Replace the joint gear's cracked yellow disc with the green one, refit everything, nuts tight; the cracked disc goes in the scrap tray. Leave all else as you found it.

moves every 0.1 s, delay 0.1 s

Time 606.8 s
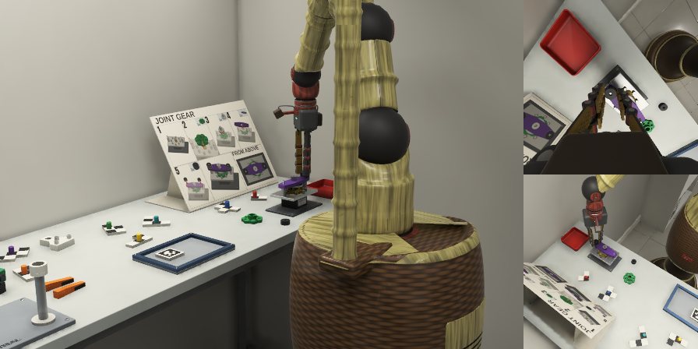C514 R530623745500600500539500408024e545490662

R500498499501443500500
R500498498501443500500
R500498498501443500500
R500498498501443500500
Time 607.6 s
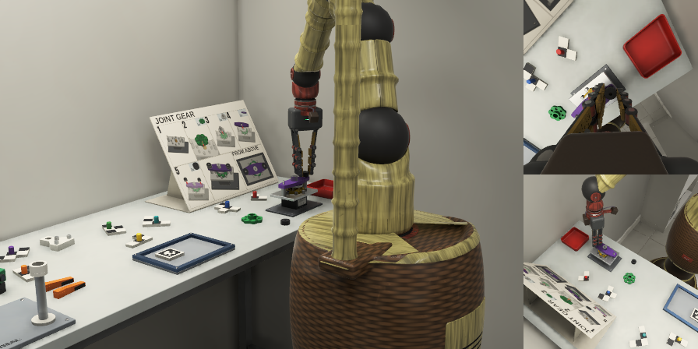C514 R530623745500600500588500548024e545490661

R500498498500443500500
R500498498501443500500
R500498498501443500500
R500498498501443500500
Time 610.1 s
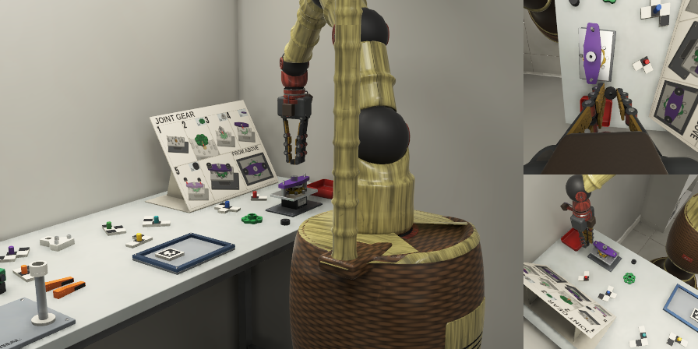C514 R520616759501600499423501564024e540497670

R487519519501548501500
R490526515501549500500
R494533510501548500500
R496535506501545500500
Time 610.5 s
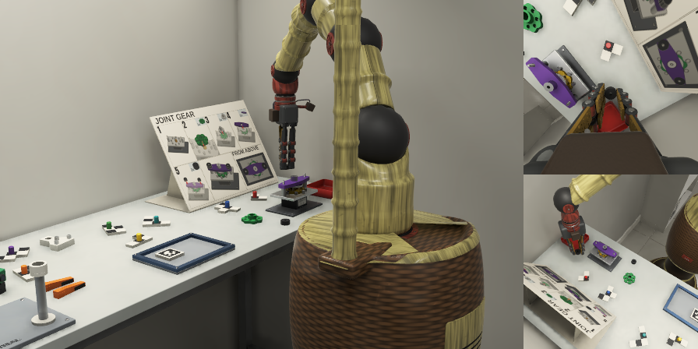C514 R515626767500600499484501599024e537507678

R498533502501537500500
R499527500501527500500
R499520499501516500500
R500515498500508500500
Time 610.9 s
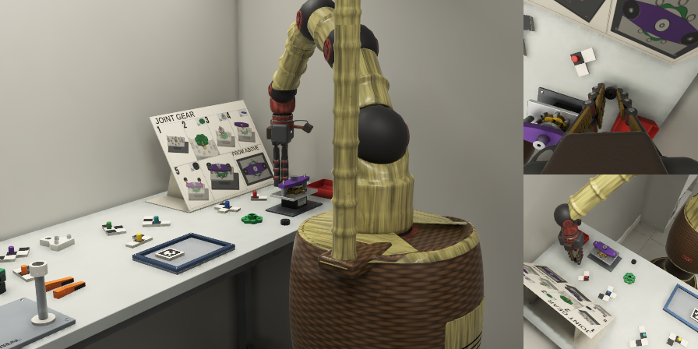C514 R514640769500600500532500595024e535515682

R500510498
R500508499
R500504499
hold
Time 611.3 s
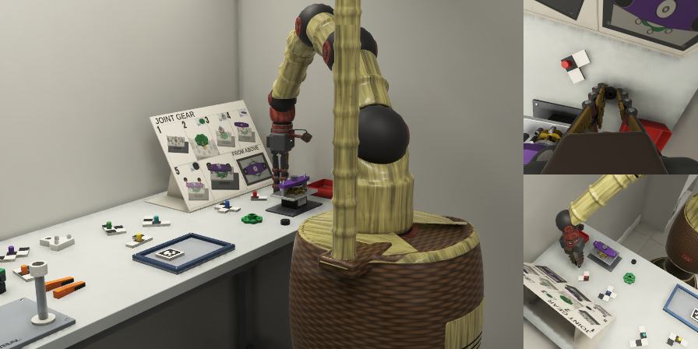C514 R514644769500600500536500593024e535517683

hold
R500501498500500500511
hold
hold
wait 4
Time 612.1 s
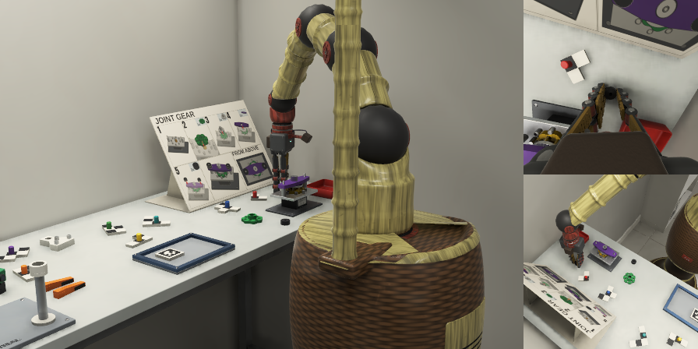C514 R514644769500600500536500593024e535517683

hold
hold
hold
hold
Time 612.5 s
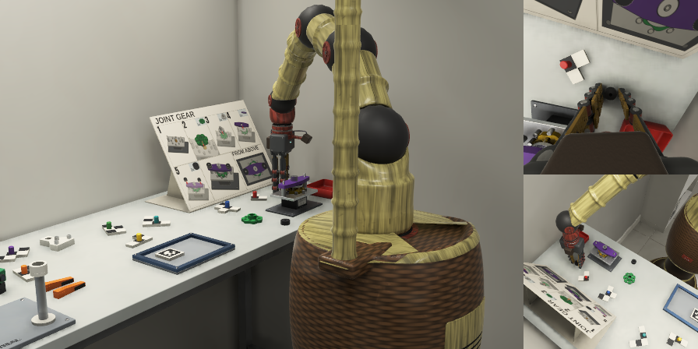C514 R514645769500600500536500593034e535517683

hold
R501489499500503500522
R501477498500508500500
R501462497501520501500
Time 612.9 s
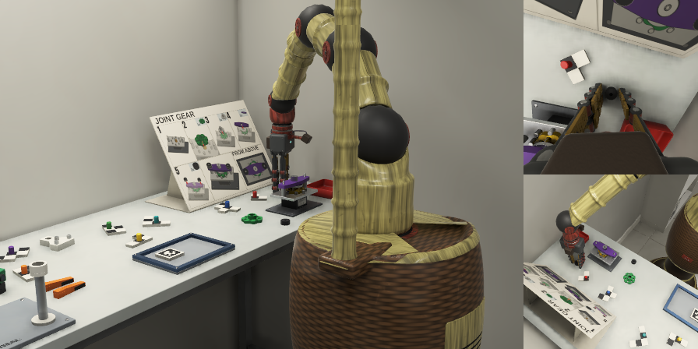C514 R514644769500600500538500593035e535517683

R501454493500533501500
R502450489500544500500
R504454483499550500500
R505463474499553500500
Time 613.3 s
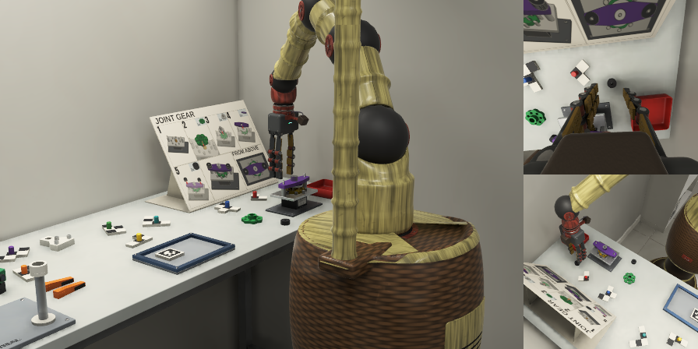C514 R515624766500600501580500560057e537502674

R508473466499554500500
R509485458499554500500
R510494454499552500500
R511499452498547500500
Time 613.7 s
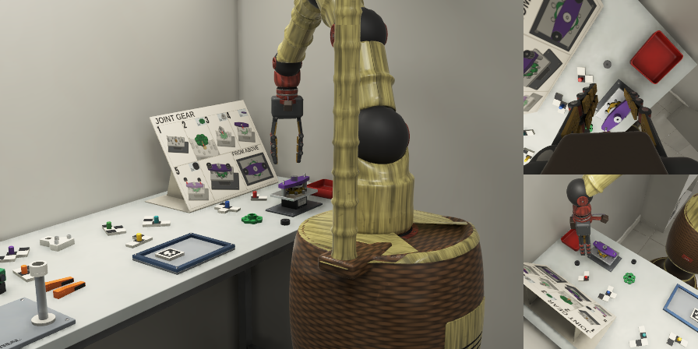C514 R518615751500600501599500486057e540489661

R510501455499540500500
R507505467499526500500
R504508481499513500500
R502506493
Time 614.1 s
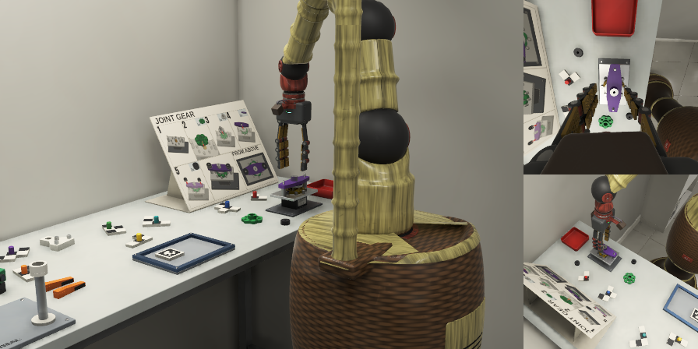C514 R522617735500600501581501441057e542484653

R501502498499501500500
R500498498
hold
hold
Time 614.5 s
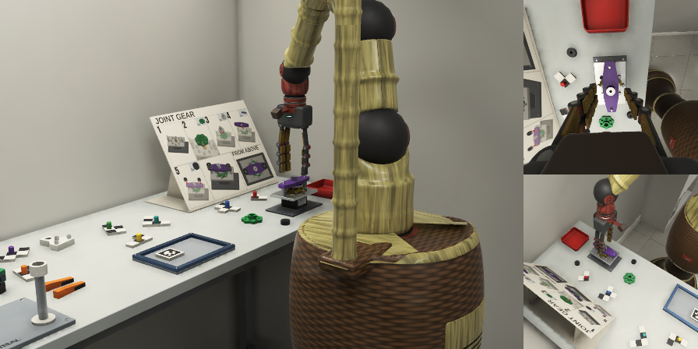C514 R522619734500600500579500439057e542484653

hold
R500506499
R500513500500500500470
R500516499
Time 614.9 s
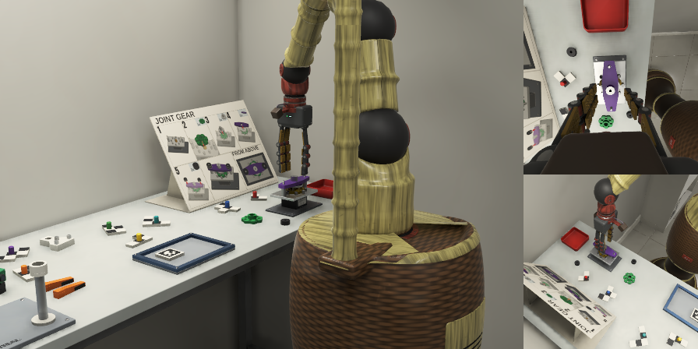C514 R522620734500600500579500439057e542486655

R500512500
R500507498
hold
hold
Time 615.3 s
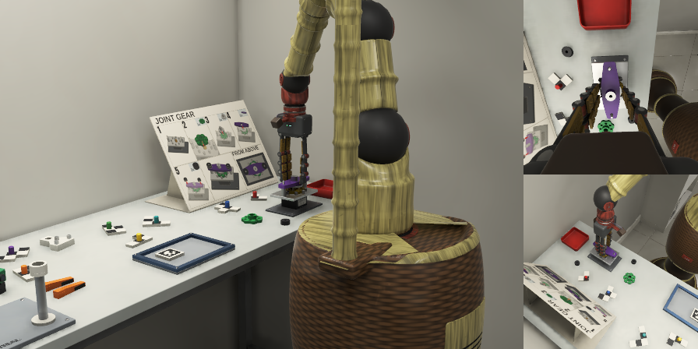C514 R522626734500600500579500439039e541488657

hold
hold
hold
R500497499
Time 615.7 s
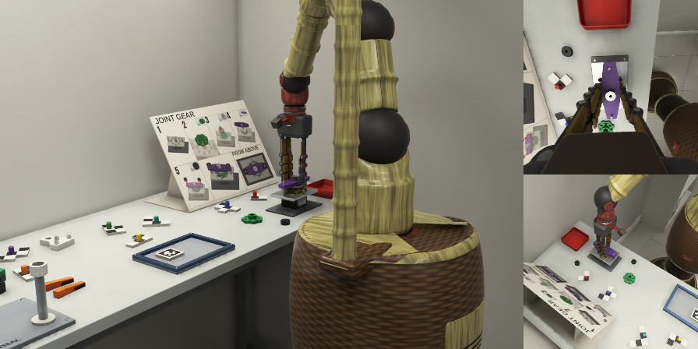C514 R522626734500600500579500439037e541488657

R500495499
R500489498
R500483498
R499479497
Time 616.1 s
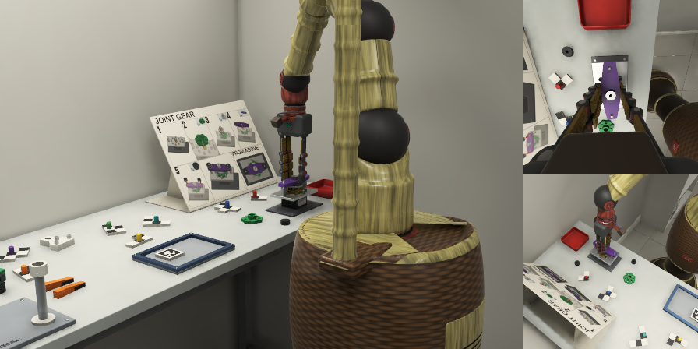C514 R522623734500600500579500439037e542486655

R498478493
R491483480
R485489467
R479494457
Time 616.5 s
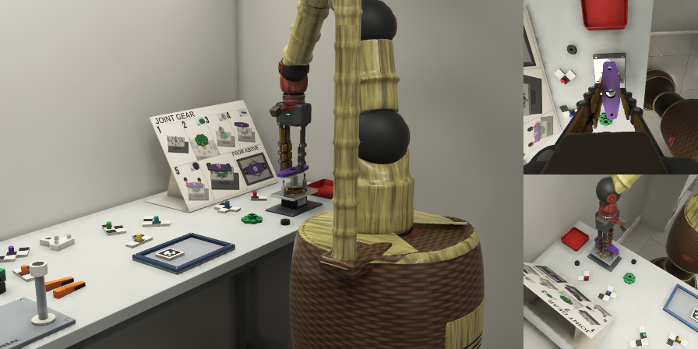C514 R519616729500600500579500439037e541481647

R476496452
R476498448
R476498449
R476499449
